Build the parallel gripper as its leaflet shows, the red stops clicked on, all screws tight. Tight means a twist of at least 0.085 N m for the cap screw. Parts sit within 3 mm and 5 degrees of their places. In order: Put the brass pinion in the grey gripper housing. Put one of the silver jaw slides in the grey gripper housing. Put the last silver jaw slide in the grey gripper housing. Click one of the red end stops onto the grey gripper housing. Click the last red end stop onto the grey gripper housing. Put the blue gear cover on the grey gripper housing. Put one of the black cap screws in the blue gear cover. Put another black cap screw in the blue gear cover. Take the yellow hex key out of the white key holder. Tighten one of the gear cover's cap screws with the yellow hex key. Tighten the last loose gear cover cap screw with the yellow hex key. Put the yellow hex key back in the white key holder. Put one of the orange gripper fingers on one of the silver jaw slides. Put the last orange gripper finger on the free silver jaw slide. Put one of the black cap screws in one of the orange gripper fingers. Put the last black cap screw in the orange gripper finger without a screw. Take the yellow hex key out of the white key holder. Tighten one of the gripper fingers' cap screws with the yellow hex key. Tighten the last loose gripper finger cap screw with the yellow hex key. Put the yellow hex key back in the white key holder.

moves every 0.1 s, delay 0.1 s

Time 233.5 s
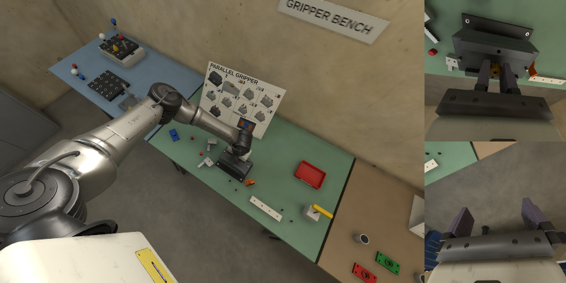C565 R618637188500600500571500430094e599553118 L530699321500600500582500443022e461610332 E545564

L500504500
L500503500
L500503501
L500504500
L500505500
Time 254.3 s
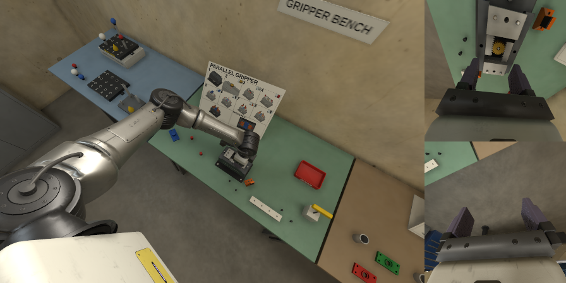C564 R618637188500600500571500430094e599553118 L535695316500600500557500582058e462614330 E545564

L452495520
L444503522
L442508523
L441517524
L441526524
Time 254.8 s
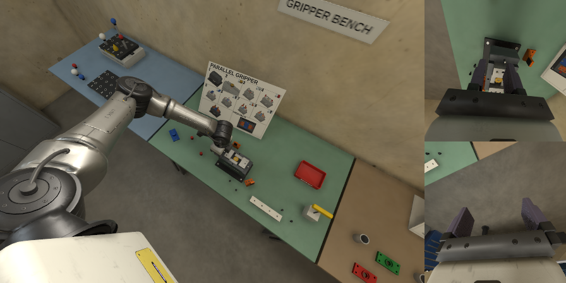C565 R618637188500600500571500430094e599553118 L507693328500600500557500582036e438608337 E545564

L446532522
L453533520
L467526514
L480516508
L492507504
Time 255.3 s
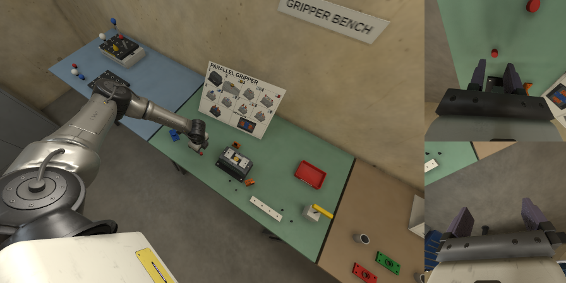C565 R618637188500600500571500430094e599553118 L483708338500600500557500582036e421609335 E545564

hold
hold
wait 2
L500509500
L501519500e510508498
L501526499
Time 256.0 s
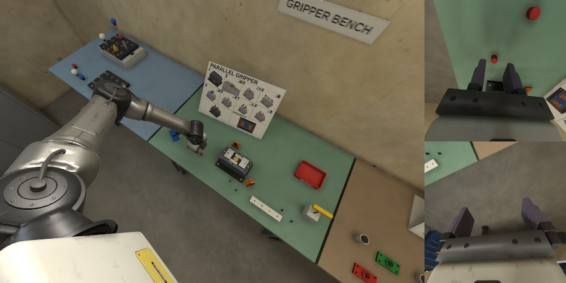C564 R618637188500600500571500430094e599553118 L482711338500600500557500582036e421610334 E545564

L501526500
L499524500
L500520500
L500513500
L500508500
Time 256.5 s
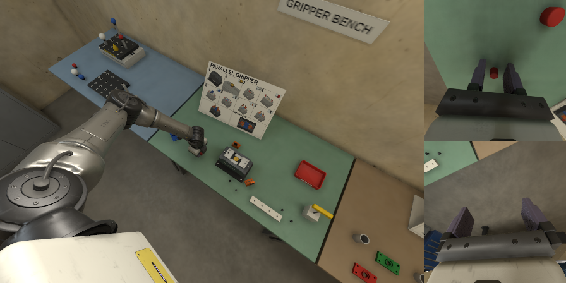C565 R618637188500600500571500430094e599553118 L482723338500600500557500582036e427617331 E545564

hold
hold
hold
L500500501500500500471
hold
hold
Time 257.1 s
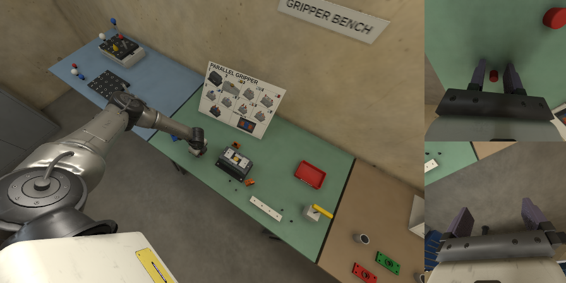C565 R618637188500600500571500430094e599553118 L482725338500600500557500582036e428618331 E545564

hold
hold
hold
hold
hold
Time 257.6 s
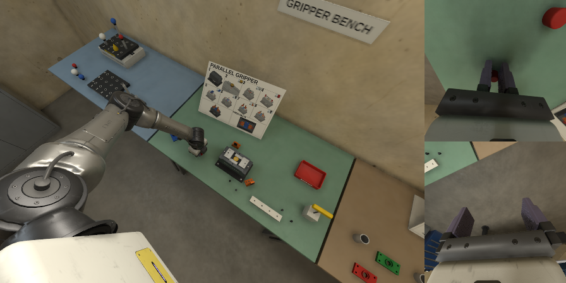C565 R618637188500600500571500430094e599553118 L482725338500600500557500582016e428618331 E545564

hold
hold
L501491499
L503480499
L511466499
L521456497
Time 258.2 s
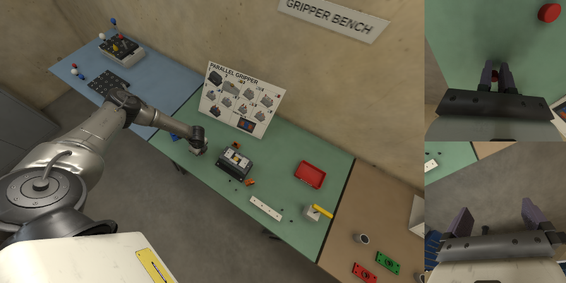C565 R618637188500600500571500430094e599553118 L483721338500600500557500582016e426616332 E545564

L537450492
L548449490
L552458488500501500500e531489508
L548471490
L536487492
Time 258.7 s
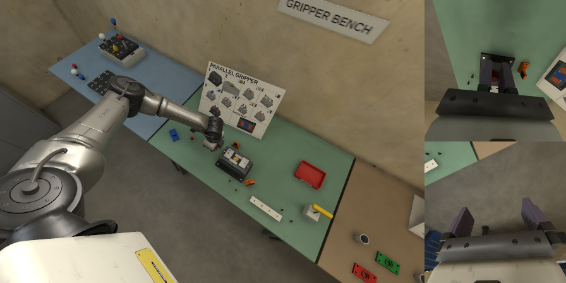C564 R618637188500600500571500430094e599553118 L505695334500600500558500582016e432607337 E545564

L522500495
L510507498
L503507500
L500506501
L499504500
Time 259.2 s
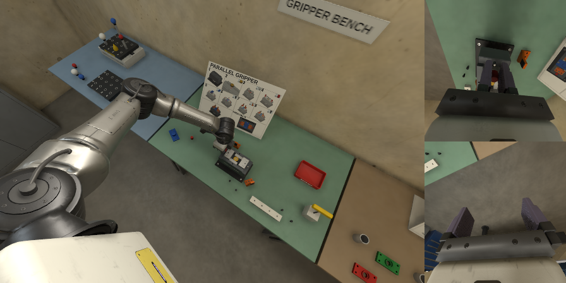C565 R618637188500600500571500430094e599553118 L513695332500600500558500582016e442609336 E545564

L500502500
hold
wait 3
L500502500
L500504501
L500505501
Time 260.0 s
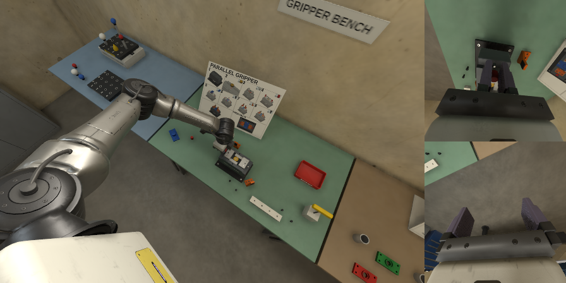C565 R618637188500600500571500430094e599553118 L513696332500600500558500582016e442610336 E545564

L500505501
L500506500
L500506499
L500505500
L500504500
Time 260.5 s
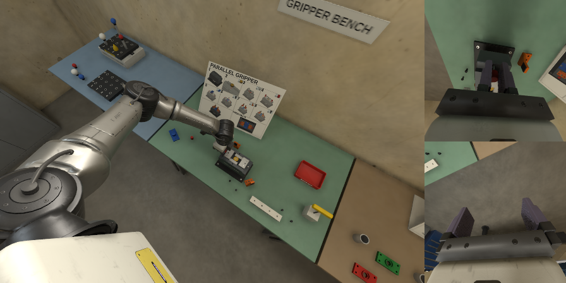C564 R618637188500600500571500430094e599553118 L513699332500600500558500582016e443611335 E545564

L500503500
L500503500
L500503500
L500503500
L500504500
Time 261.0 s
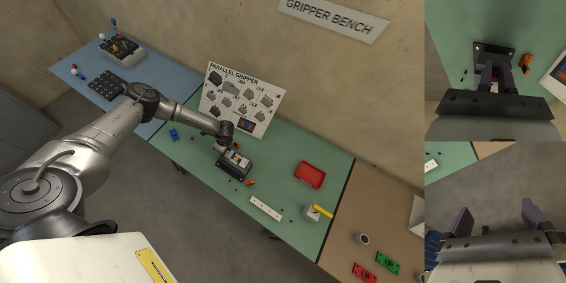C565 R618637188500600500571500430094e599553118 L513701333500600500558500582016e443612335 E545564

L500505500
L500504500
hold
hold
hold
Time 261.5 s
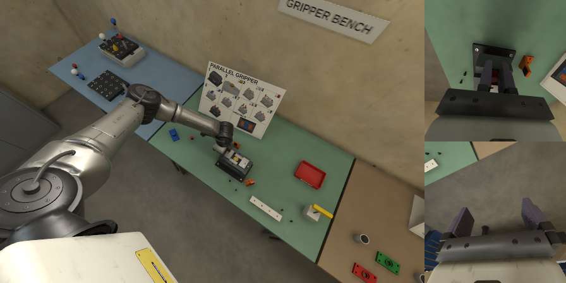C565 R618637188500600500571500430094e599553118 L513703332500600500558500582016e444613334 E545564

L500502500
L500504500
L500504500
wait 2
L500500500500500500500
hold
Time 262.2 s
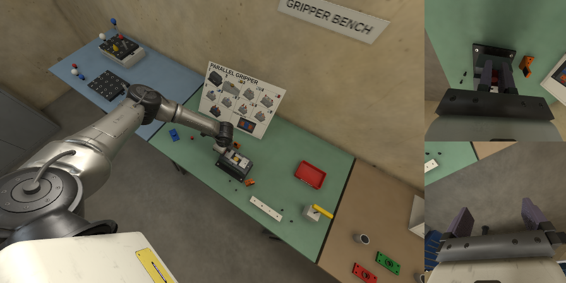C564 R618637188500600500571500430094e599553118 L513704332500600500558500582016e444613334 E545564

hold
hold
L501500500500500500515
L501500500500500500508
hold
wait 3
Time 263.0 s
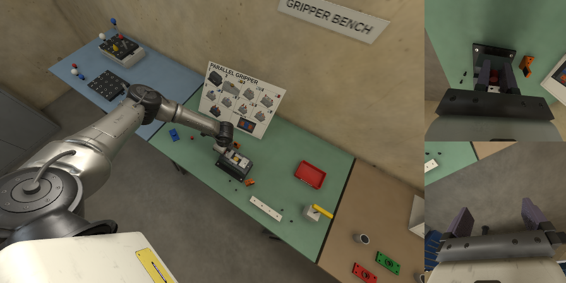C565 R618637188500600500571500430094e599553118 L513703332500600500558500582024e444613334 E545564

L499500500
hold
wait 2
L500493500
L500485500500500500512
L500481502
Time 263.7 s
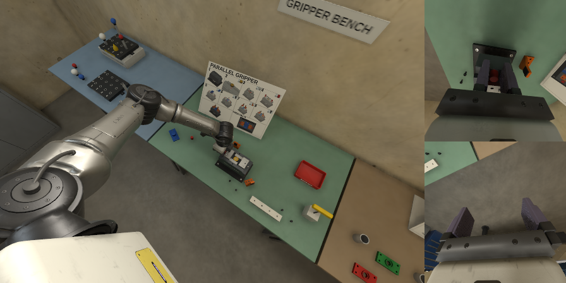C565 R618637188500600500571500430094e599553118 L513703332500600500558500582024e444613334 E545564

L496483503
L486489509
L476496516
L463500525
L454503531
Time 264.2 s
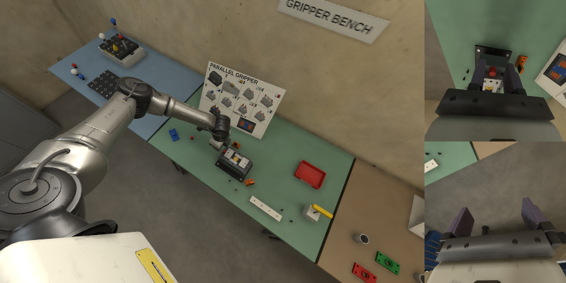C565 R618637188500600500571500430094e599553118 L508695336500600500558500582036e437608337 E545564

L448508535
L448515536
L453523533
L459526528
L471522519
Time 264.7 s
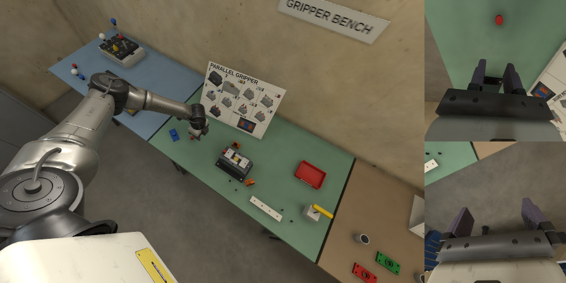C565 R618637188500600500571500430094e599553118 L485700352500600500558500582036e420605336 E545564

L482514512
L493507506501500500500
hold
hold
hold
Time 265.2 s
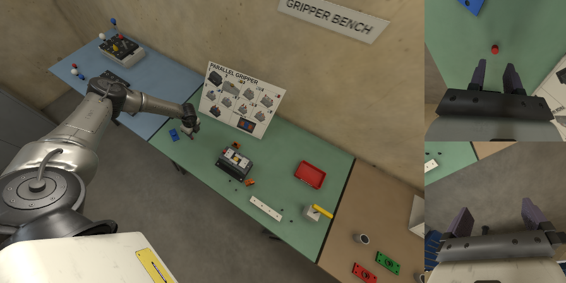C564 R618637188500600500571500430094e599553118 L473709360500600500558500582036e418607335 E545564

hold
L501509498
L502519497e512509498
L502526497
L502526499
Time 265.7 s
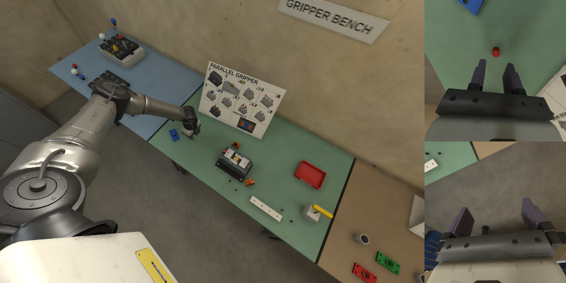C565 R618637188500600500571500430094e599553118 L474714359500600500558500582036e420609334 E545564

L500524499
L499520500
L500513500
L500508500
hold
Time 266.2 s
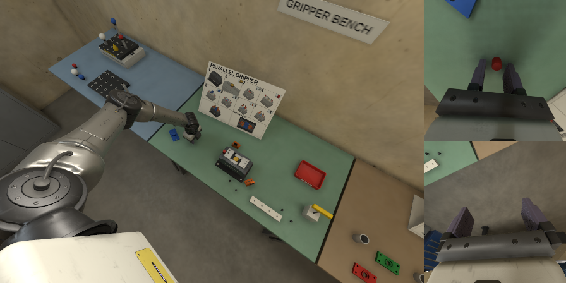C565 R618637188500600500571500430094e599553118 L474724359500600500558500582036e427617331 E545564

hold
hold
L500500500500500500472
hold
hold
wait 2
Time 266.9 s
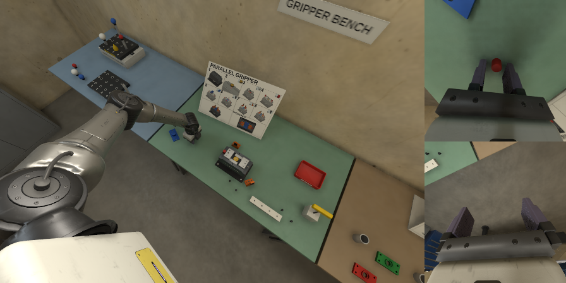C565 R618637188500600500571500430094e599553118 L474725359500600500558500582030e427617331 E545564

hold
hold
hold
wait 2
L500496500
L501490499
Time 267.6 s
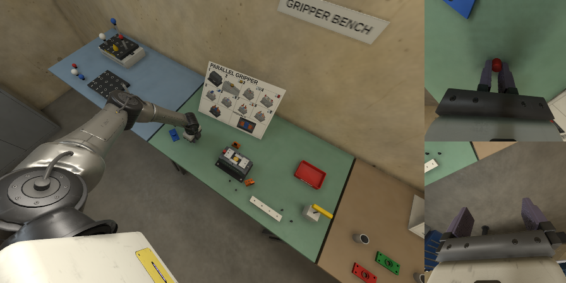C565 R618637188500600500571500430094e599553118 L474725359500600500558500582016e427617331 E545564

L506482496
L514476491
L525473483
L535472477
L543472471
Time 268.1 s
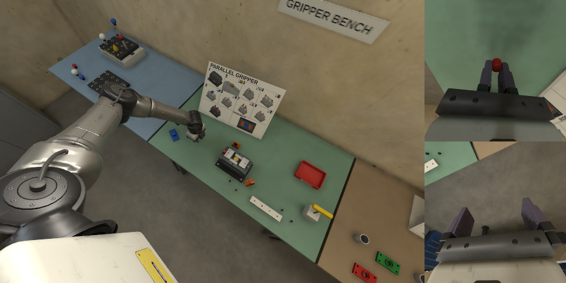C564 R618637188500600500571500430094e599553118 L482713354500600501558500582016e425612334 E545564

L547472468
L548472467
L548473466
L549473466e533497502
L548474466e536497501
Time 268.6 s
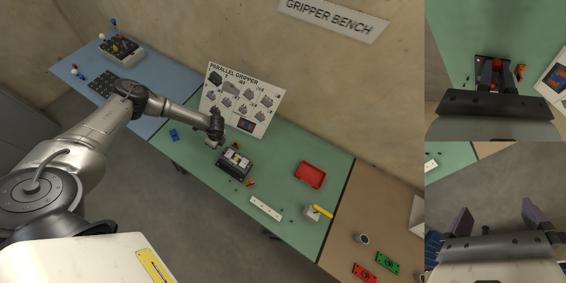C564 R618637188500600500571500430094e599553118 L507698336500600500558500582016e435610336 E545564

L548476466
L547481465
L548492466
L546503468
L541510471
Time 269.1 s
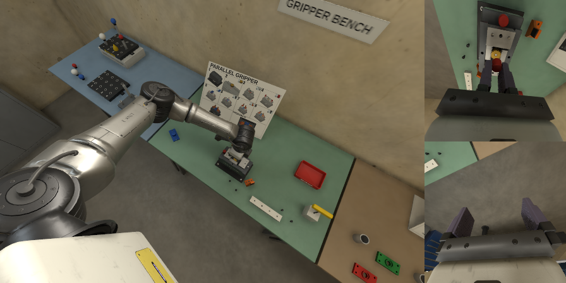C564 R618637188500600500571500430094e599553118 L532690319500600500558500582016e456610334 E545564

L535512475
L524510483
L514507490
L506506497
L502506499
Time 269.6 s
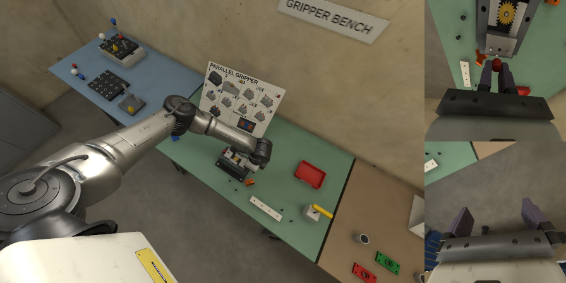C565 R618637188500600500571500430094e599553118 L546694309500600500558500582016e472616325 E545564

L501505500
L500503500
L500502500
hold
hold
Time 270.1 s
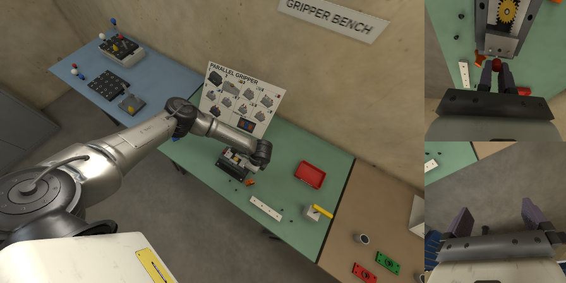C564 R618637188500600500571500430094e599553118 L547696309500600500558500582016e473617324 E545564

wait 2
L500501500
L500503501
L500505500
L500506500
L500506500
L500506500
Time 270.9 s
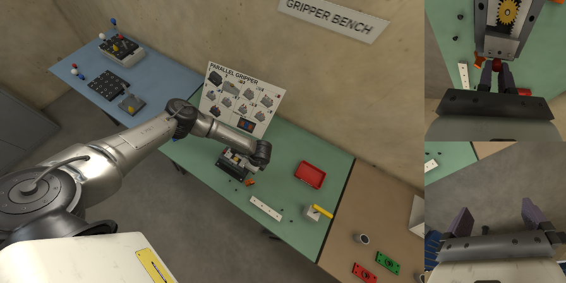C564 R618637188500600500571500430094e599553118 L546698309500600500558500582016e474618323 E545564

L500505500
L500504500
L500503500
L500503500
L500503500
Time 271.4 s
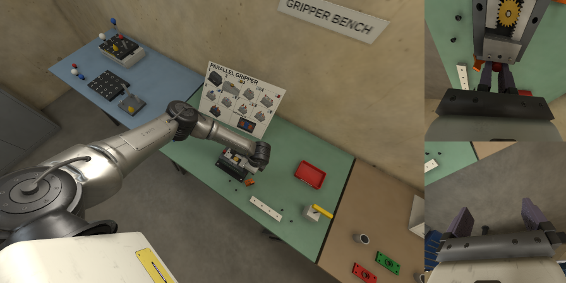C565 R618637188500600500571500430094e599553118 L546701309500600500558500582016e474619322 E545564

L500503500
L500503500
L500504500
L500504500
hold
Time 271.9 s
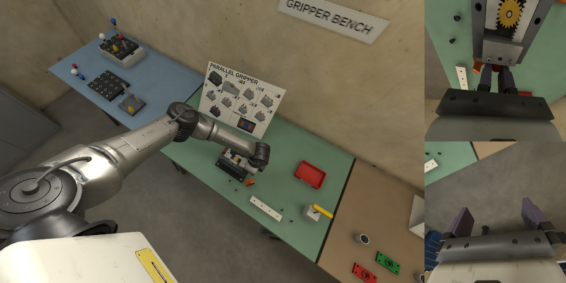C565 R618637188500600500571500430094e599553118 L546702309500600500558500582016e474620322 E545564

hold
hold
L499503501
L499504501
L499504500
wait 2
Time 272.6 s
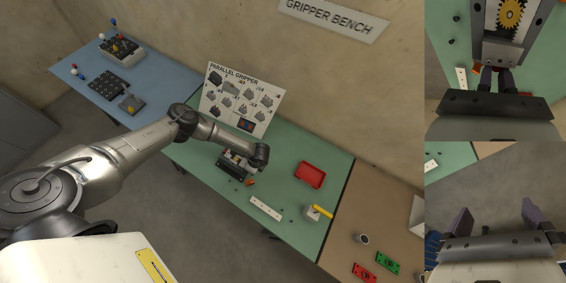C564 R618637188500600500571500430094e599553118 L546703309500600500558500582016e474620321 E545564

L500500500
hold
hold
hold
L500500500500500500515
L500500500500500500508
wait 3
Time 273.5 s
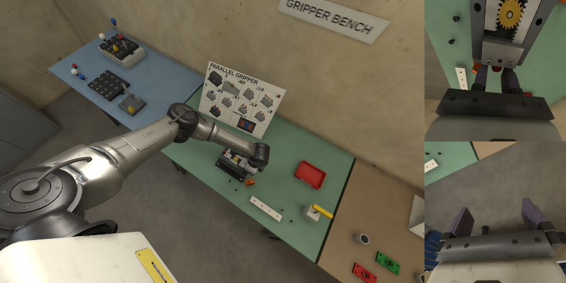C565 R618637188500600500571500430094e599553118 L546703309500600500558500582031e474620321 E545564

hold
hold
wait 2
L500493500
L499485501500500500518
L498477502500499500500
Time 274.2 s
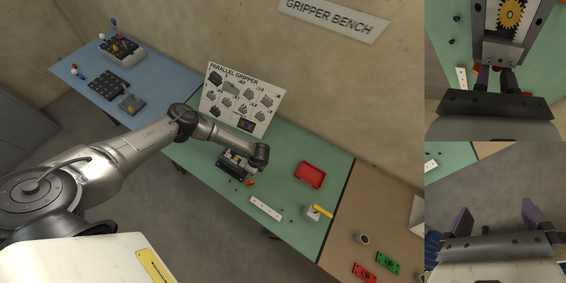C565 R618637188500600500571500430094e599553118 L546702309500600500558500582024e474620322 E545564

L495474502500498500500
L487481507500496500500
L475492514500493500500
L461499522500488500500
L451500527500485500500
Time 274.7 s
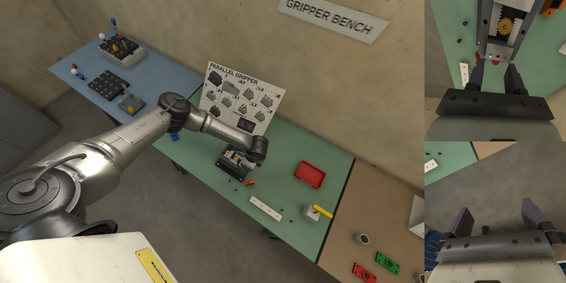C565 R618637188500600500571500430094e599553118 L541693312500600500553500585042e467615328 E545564

L446501530500484501500
L445501531499483501500
L445501532499483500500
L444501532500483500500
L444503531500483500500
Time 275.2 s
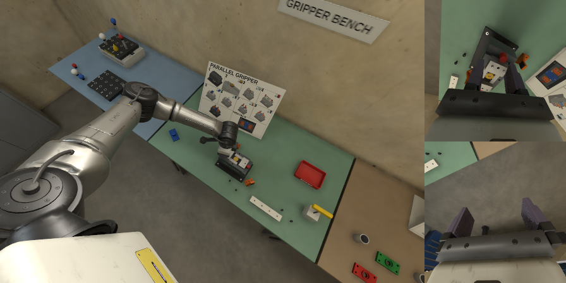C565 R618637188500600500571500430094e599553118 L513693328500600500525500597042e439611335 E545564

L445506530500482500500
L445510531500483500500e459487499
L444513532500483500500
L444514532500483500500
L444515531500483500500
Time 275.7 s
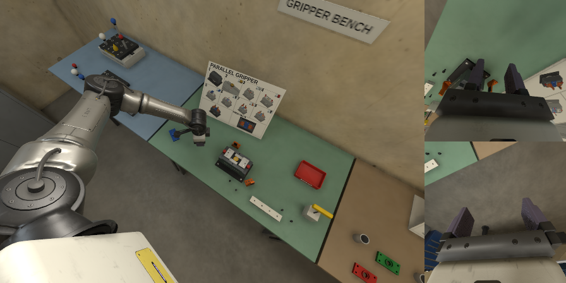C565 R618637188500600500571500430094e599553118 L483697345500600500493500600042e416605335 E545564

L444516531500483500500
L445516531500483501500
L449514529500485500500
L457512525501487500500
L469508517501491500500
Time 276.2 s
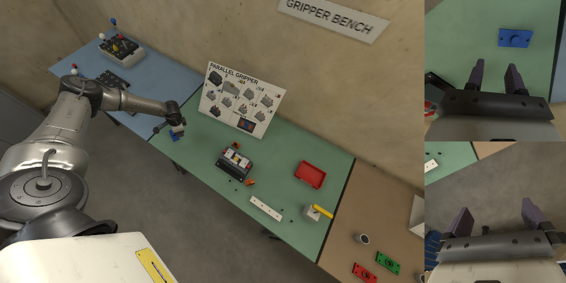C565 R618637188500600500571500430094e599553118 L454705361500600499463501593042e402602332 E545564

L482505510500494500500
L492502505
hold
hold
hold
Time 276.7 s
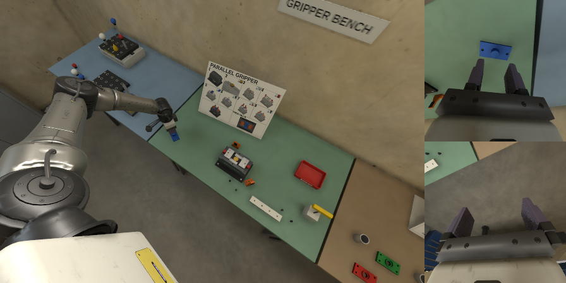C565 R618637188500600500571500430094e599553118 L444707366500600500454500589042e400602331 E545564

hold
L500510500
L501520500
L502526499
L501527500
L500524501
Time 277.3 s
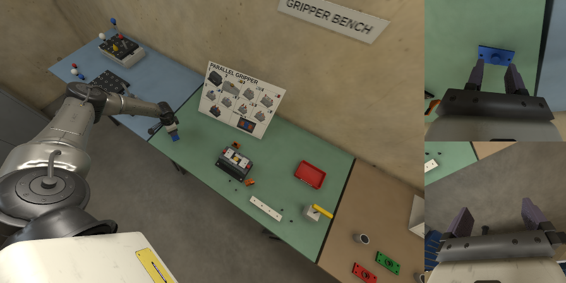C565 R618637188500600500571500430094e599553118 L445714366500600499455500589042e404607330 E545564

L500520500
L500513500e510508499
L500508500
L500503501
hold
